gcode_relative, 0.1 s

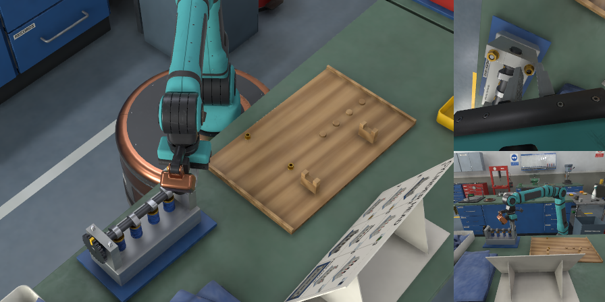R 324 -643 169, 0 0 -100, 96 28 -1, 22. Camera 888 -1549 1533, -29 57 -77, 90 43 -2

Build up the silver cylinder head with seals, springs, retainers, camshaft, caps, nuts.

G91 G1 X-0.2 Y-0.5 Z0.1 A0.1 B0.0 C11.4 S21.9
